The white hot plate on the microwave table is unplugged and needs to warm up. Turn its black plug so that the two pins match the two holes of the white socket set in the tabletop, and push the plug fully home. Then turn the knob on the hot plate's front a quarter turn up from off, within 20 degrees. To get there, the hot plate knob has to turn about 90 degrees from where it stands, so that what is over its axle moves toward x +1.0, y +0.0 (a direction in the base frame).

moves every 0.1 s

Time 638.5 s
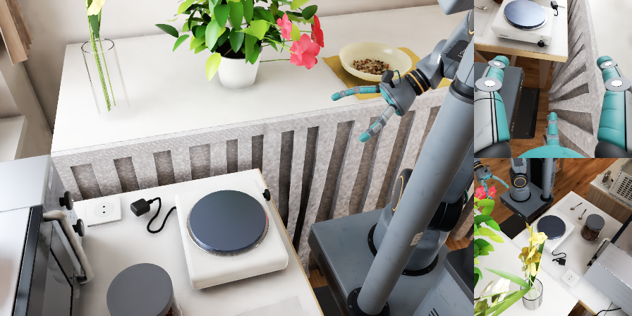C542 R573641444422562486502524597142t500418647i571541647m429541647e602554395

Rt500501500i499500500m501500500
R495499497501498500500t500512500i490494500m510494500
R487499491503496500500
R475498482505493499500t500511499i491495499m509495499
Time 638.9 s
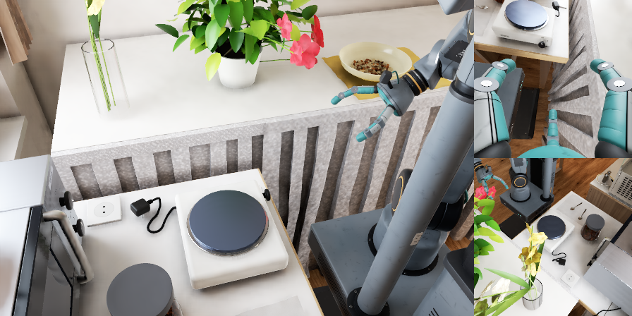C542 R571641443423562485500523597125t500429647i561535647m439535647e602553394

R463497473507490499500t500507499i491495499m509495499
R454497466509487498500t500506500i490495500m510495500
R448496462511485499500t500505500i490494500m510494500
R444497461512484499500t500505500i489494500m511494500
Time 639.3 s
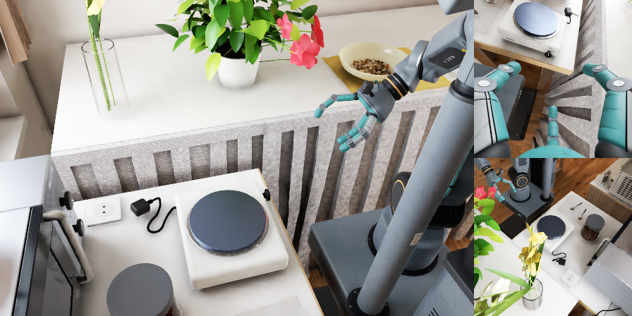C542 R556641433427565481486513598104t500437647i550529647m450529647e600554383

R442498461512483500500t500507500i490494500m510494500
R440500463511483500500t500508500i490494500m510494500
R438501466511483501500t500509500i490494500m510494500
R436503469511484502500t500509500i490494500m510494500
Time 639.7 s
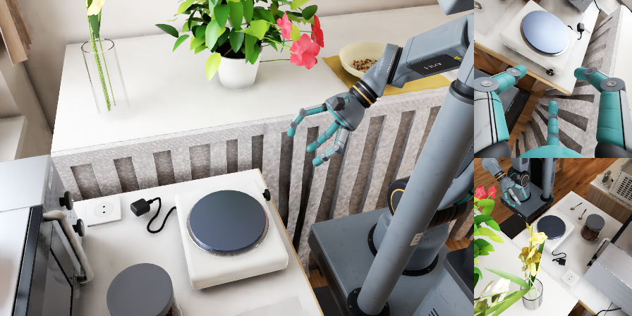C542 R540641423431569477470503595082t500445647i540523647m460523647e606555376

R434504471512484502500t500509500i491495500m509495500
R433506473511484502500t500510500i496497500m504497500
R433508475511484503500t500512500i497498500m503498500
R432510479511484504500t500501500i498499500m502499500
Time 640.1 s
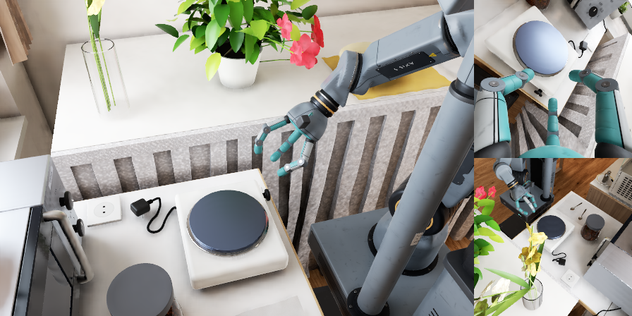C542 R517643413435571473452489587061t500459647i532518647m468518647e606554385

R431513483511484504500t500507499i487493497m513493497
R431515487510485504500t500505500i499500500m501500500
R430516490510485504500t500511498i490494497m510494497
R430517492509486505500t500502500i505503501m495503501
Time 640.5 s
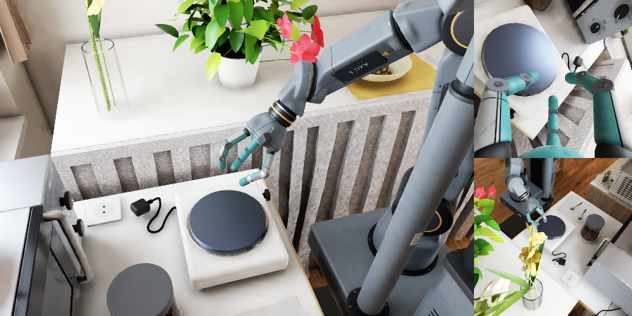C542 R498647409437572471440479577048t500465646i526515646m474515646e591554396

R430519494509486505500
R431521497509486505500t500497501
R432522501508486506500
R432523505507487506500
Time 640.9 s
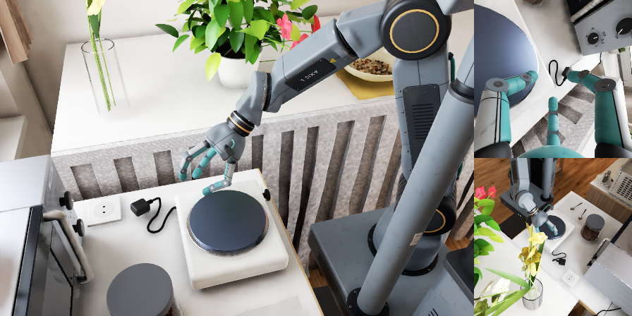C542 R473655408439572468429468563054t500464646i530518646m470518646e571559404

R433524507507488506500
R435524508507488506500m499500500
R440523508506489505500i501500500
R449520507505491505500
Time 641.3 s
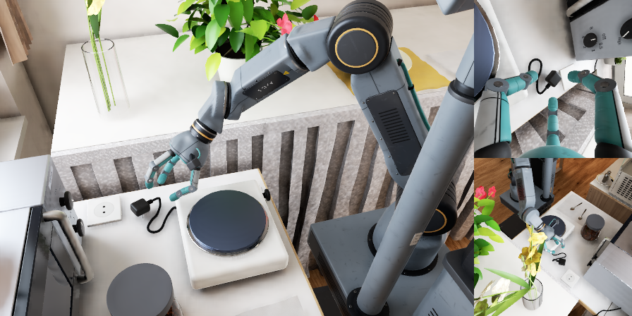C542 R453662410440572465423461551055t500464646i531518646m469518646e552568409

R460515507504493504500
R474510505503495503500
R486505503
hold
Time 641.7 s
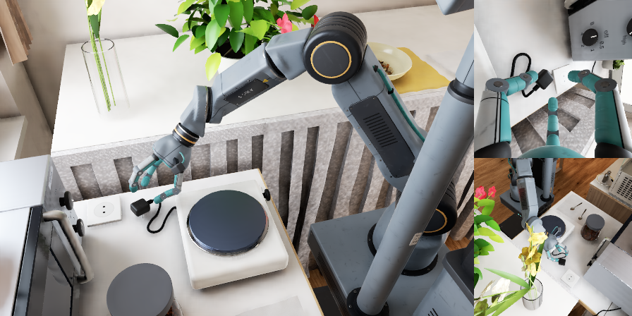C542 R445665411440571464422457545055t500464646i531518646m469518646e543575412

R498500501
hold
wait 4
R502498500
hold
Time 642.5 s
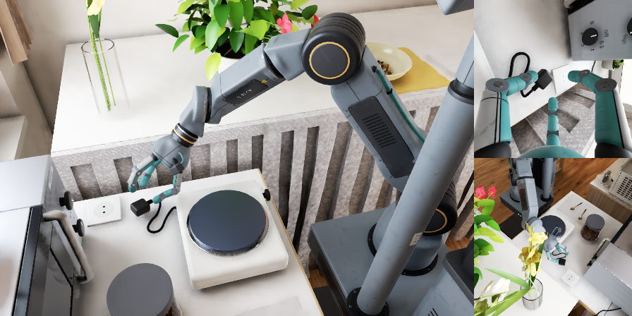C542 R444666412440571464422457545055t500464646i531518646m469518646e542575412

hold
hold
R500500500
R496508499
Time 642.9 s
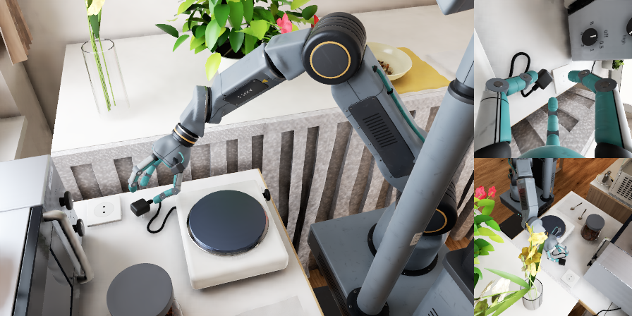C542 R444665412440571464422457545055t500464646i531518646m469518646e543575412

R491517498499499501500
R487523496
R484524494
R484523492
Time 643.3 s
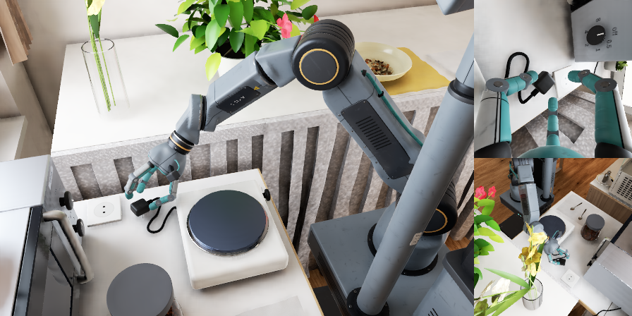C542 R441672411440570462422457545055t500464646i531518646m469518646e538580413

R486520492
R490513494
R495506496500500500500
hold
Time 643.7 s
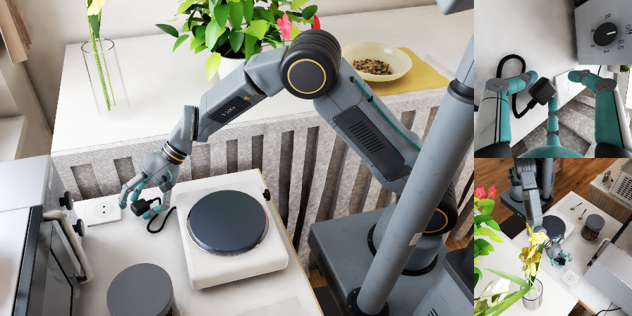C542 R437677408440570462422457545055t500464646i531518646m469518646e533583413

Rt500504500i496498500m504498500
hold
Rt500504500i496498500m504498500
Rt500504500i496498500m504498500
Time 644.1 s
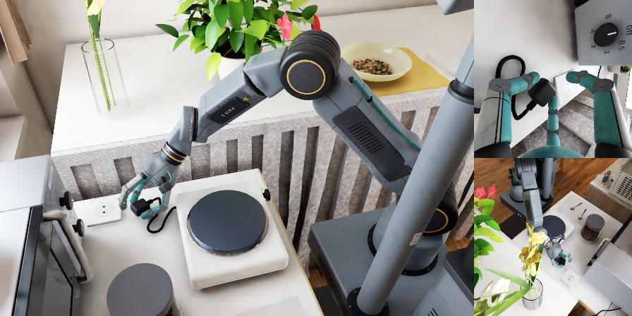C542 R437677408440570462422457545048t500468646i528516646m472516646e533584413

Rt500504500i496498500m504498500
Rt500504500i496498500m504498500
Rt500504500i496498500m504498500
Rt500499500i496498500m499500500
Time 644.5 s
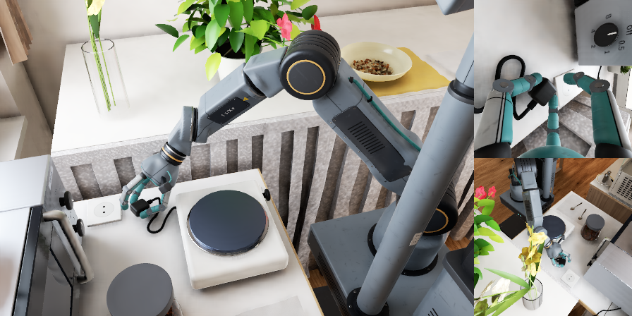C542 R437677408440570462422457545041t500471647i524514646m475515647e533584413

Ri496498500
Ri496498500
Ri496498500
Ri496498500
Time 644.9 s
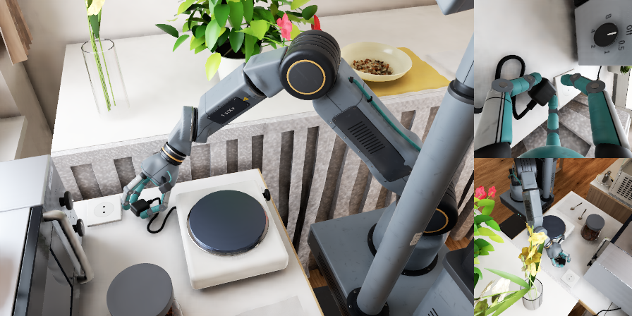C542 R437677408440570462422457545039t500470646i519511646m474515647e533584413

Ri496498500
Ri496497500
Ri496497500
Ri496497500
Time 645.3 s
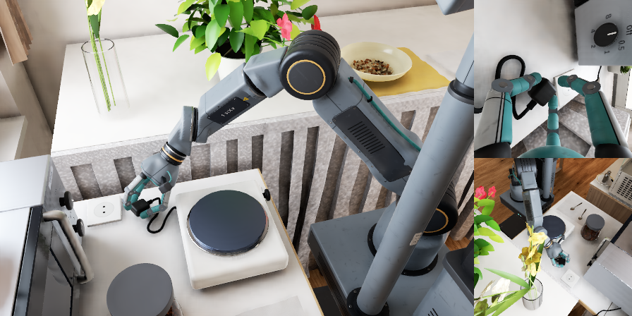C542 R437677408440570462422457545035t500470646i515508647m474515647e533584413

Ri496498500
Ri496498500
Ri496498500
Ri496497500
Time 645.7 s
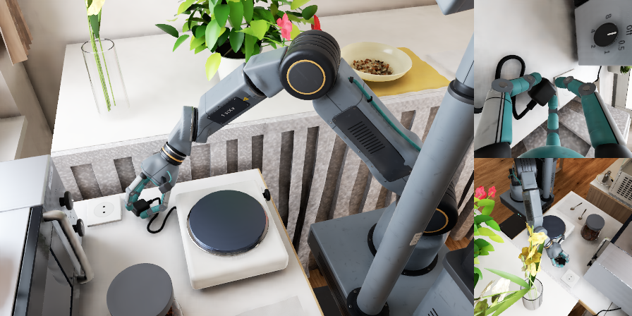C542 R437677408440570462422457545032t500470646i511506647m474515647e533584413

Ri496497500
Ri495497500
Rt500501500i498499499m502499500
Rt500506498i493496495m508495497
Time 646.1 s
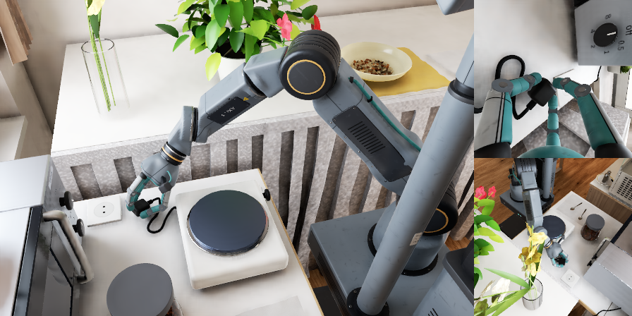C542 R437677408440570462422457545029t500471646i507504647m474515647e533584413

Rt500508498i490494493m511494496
Rt500508498
Rt500509497i489494493m512493495
Rt500510496i487493491m514492494
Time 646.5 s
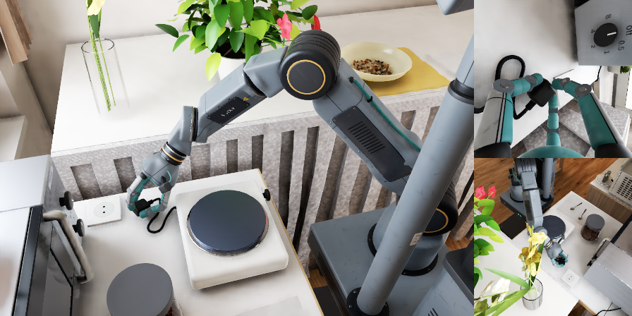C542 R437677408440570462422457545025t500473646i506503646m476514646e533584413

Rt500510496m514491494
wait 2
R501489501
R500479501500501500500
R495467503501505499500
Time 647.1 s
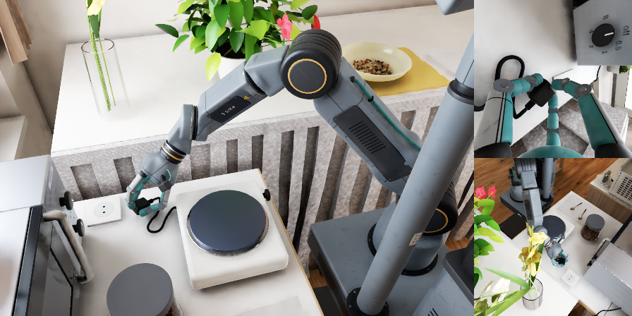C542 R437675408440570463422457545024t500473646i505503645m476514646e534583412

R490463504502510497500
R484466506503515495500t500512496i486492491m516491493
R479473508504519494500t500514495i485491490m519490492
R476483510504521494500t500516493i483490488m521488490
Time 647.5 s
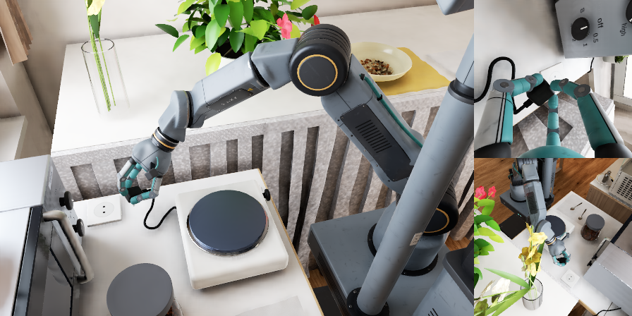C542 R432665410439574472426459554020t500473646i501501643m478514646e537579409

R475492510504522494500i489494492m519487490
R476503511503522495500t500516493i492496494m516485490
R478511510502521496500m516484490
R482515509502517498500
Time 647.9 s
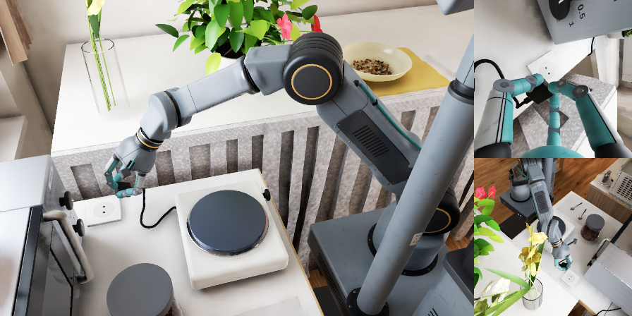C542 R426664414440579487436461566018t500474645i500500642m480515645e532582406

R486514506501513499500m515483490
R492510504
R496505502500505500500i493496495m515482490
hold
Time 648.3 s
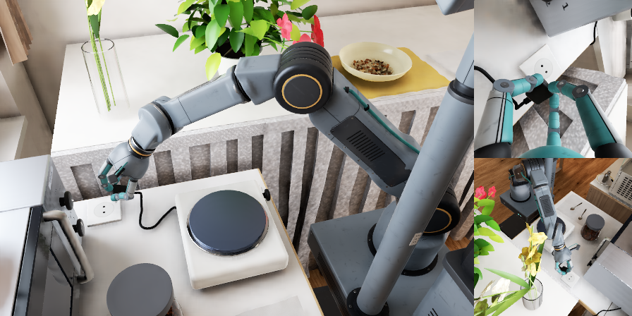C542 R421669416440580496445462574019t500474646i500500642m479515645e529586405

hold
Ri493497496m514481490
hold
R500499499
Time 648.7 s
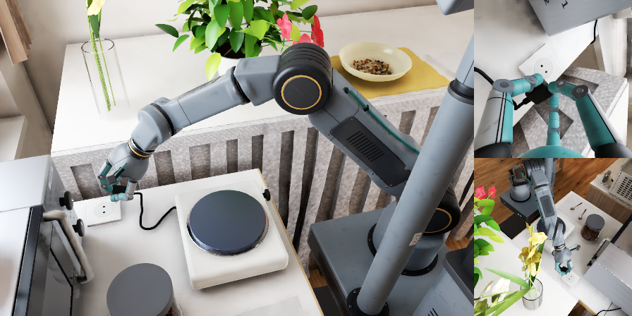C542 R421670416440580497446462575019t500473646i500500642m479514645e529586404

R493500497499500500500i494497497m515481490
R485502494
R480504492498500500500i495498497m515480489
R479506492498501500500
